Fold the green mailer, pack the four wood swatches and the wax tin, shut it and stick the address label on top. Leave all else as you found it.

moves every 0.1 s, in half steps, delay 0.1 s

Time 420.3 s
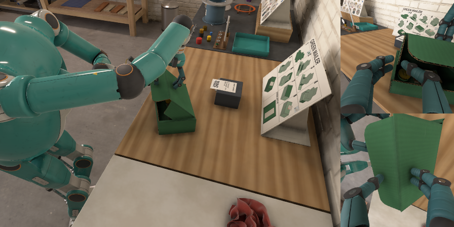C544 R497640439478597498597522510059t500462645i512537646m488537647e472594377 L484654467595526519522489403017t500517645i512484646m488483646e408664522

L497486582507504509500t500501500i500499500e429508535
L507478581513516515500t500501500e448480557
L509478569517522517500e473456570
L508482555517520519500t500501500e493440572
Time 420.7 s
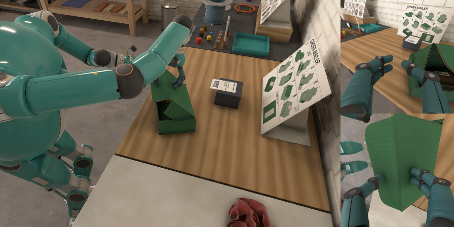C544 R497640439478597498597522510059t500462645i512537646m488537647e472594377 L484650484594532516518497402018t500518645i512483646m488483646e395666529

L511482541517516519500
L516480529515514517500
L513488517511510513500
L509490511507508509500
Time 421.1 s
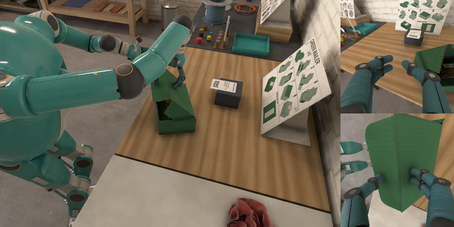C544 R497640439478597498597522510059t500462645i512537646m488537647e472594377 L487646491590542509505510401019t500519645i512483646m488483646e395653542

L506494504504504506500
Rt500501500
L500500500
hold
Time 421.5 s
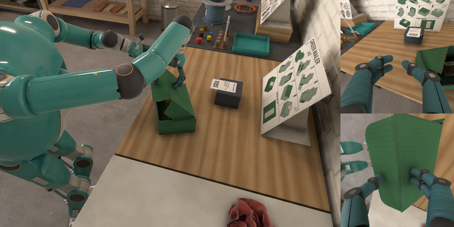C544 R497640439478597498597522510059t500462645i512537646m488537647e472594378 L488646492589545508502513401019t500519645i512483646m488483646e398650544

R498502500500500498500
R494506500501500492500t500504500i500497500m500497500
R490510499501500486500t500506500i500495500m500495500
R490512499503500480500
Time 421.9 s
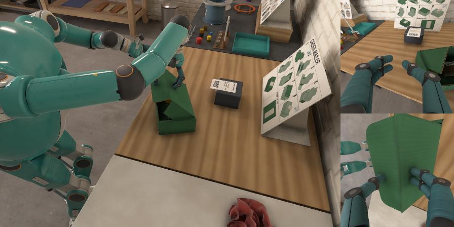C544 R496641439482598498598518510057t500463645i512537647m488537647e472594376 L488646492589545508502512401019t500519645i512483646m488483646e397650544

R492512499504500474500t500505499i500495499m500494499
R494512500504500470500t500505499i500495499m500494499
R494514500504500470500t500505499i500495499
R494516500504500468500m500495500
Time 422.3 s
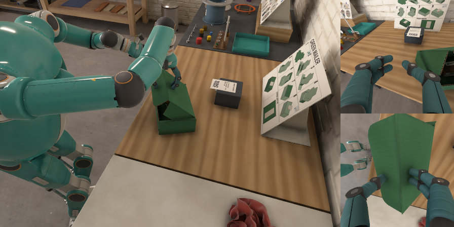C544 R495643439502600500599498511049t500467645i512533646m488533646e473594369 L487646492589545508502512401019t500519645i512483646m488483646e397650544

R496516500504500466500t500505500i500496500
R496516500504500466500m500496500
R494518500504500466500t500505500i500497500e499494484
R494518500504500468500i500496500m500496500
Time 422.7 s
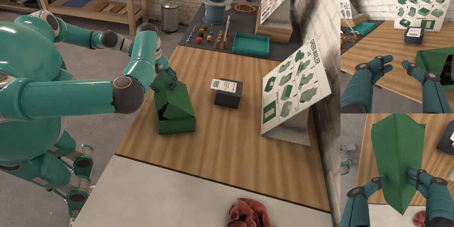C544 R494646439526596503596474510043t500470645i512530646m488530646e473594364 L487646492589545508502512401019t500519645i512483646m488483646e397650544

R498514500504500470500t500504500
R498516500502500474500m500496500
R500514500502500476500t500504500i500496500m500496500
R500514500501502480500t500504499m500496499
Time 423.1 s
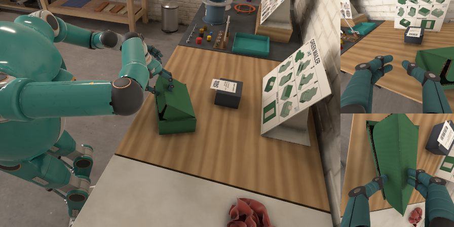C544 R494649439546589505588454510038t500472645i512528646m488528646e473594362 L487646492589545508503513401019t500519645i512483646m488483646e397650544

R500514500501502482500
R500510500501500488500
hold
Rt500502500
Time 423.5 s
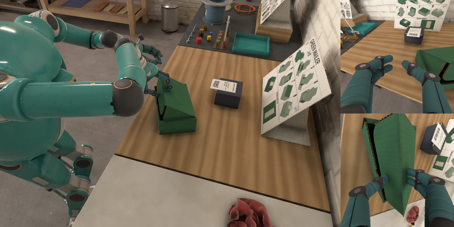C544 R493651439555583506583444509036t500474644i512527646m488527646e473595362 L487646492589545508503512401019t500519645i512483646m488483646e397650544

Rt500501500i500499500m500498500
Ri500498500
R502506498501500492500t500503500i500497500m500497500
R500512498501500484500i500496499m500496499
R498516498501502482500t500504499
R496518500501502484500t500502499i500497499m500497499
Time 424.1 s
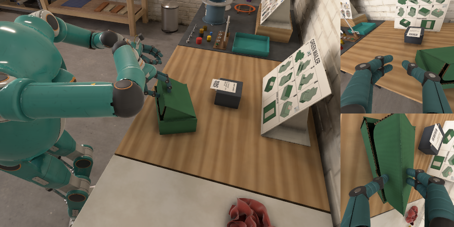C544 R493652439560580507579440509036t500474645i512527647m488527646e473596363 L487646492589545508503512401019t500519645i512483646m488483646e397650544

R496516500501500488500t500501500i500499500m500499500
R496516500501500492500t500499500i500501500m500501500
R496514500500500494500
R496514498500500496500
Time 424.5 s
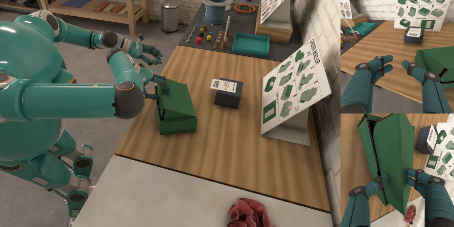C544 R492654439567574507574433508037t500473645i512527646m488527646e473599364 L487646492589545508503513401019t500519645i512483646m488483646e397650544

hold
Ri500499500m500499500
R502504500
Ri500498500m500498500
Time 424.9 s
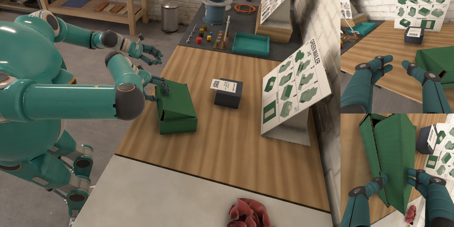C544 R491656439568573508572431508039t500473644i512529647m488529646e473600364 L487646492589545508503512401019t500519645i512483646m488483646e397650544

Rt500495501i500503500m500503500
R498502498497500512500t500494501e500490496
R494500498496500526500t500493501i500504500m500504500e501486490
R494498498496500532500t500495500i500504500m500504500e501488488
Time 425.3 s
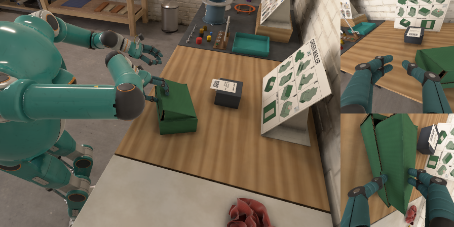C544 R491656439566575507574434508044t500470645i512531647m488531646e473599364 L487646492589545508503512401019t500519645i512483646m488483646e397650544

R492500497496498532500t500496500i500504500m500504500
R490504497496498532500i500503500m500503500
R490510497496500530500t500498500
R492514499496500528500
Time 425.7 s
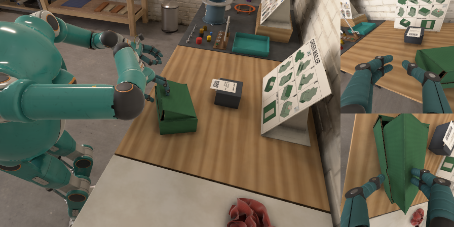C544 R489656438547588506587452511056t500465645i512538647m488538646e473598362 L487646492589545508503512401019t500519645i512483646m488483646e398650544

R494516500496500526500i500498500
R496518500497500522500m500498500
R496518500497500516500i500497500m500497500
R496516500499500510500i500496500
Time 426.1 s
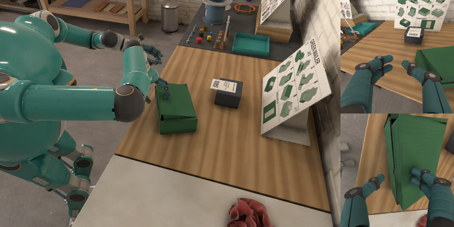C544 R487659438531595504594469511058t500464645i512539647m488539646e473600362 L487646492589545508503513401019t500519645i512483646m488483646e398650544

R496516500500500506500m500496500
R496516500i500495499
R496516500i500494499m500496500
R498514500500500502500m500496500
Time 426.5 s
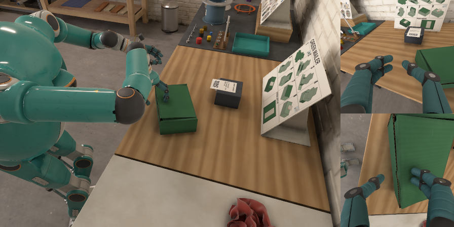C544 R486662438526596503596474511057t500463645i512538647m488538647e473602362 L487646492589545508503513401019t500519645i512483646m488483646e398650544

R498512500i500496500m500495500
hold
hold
Ri500498501
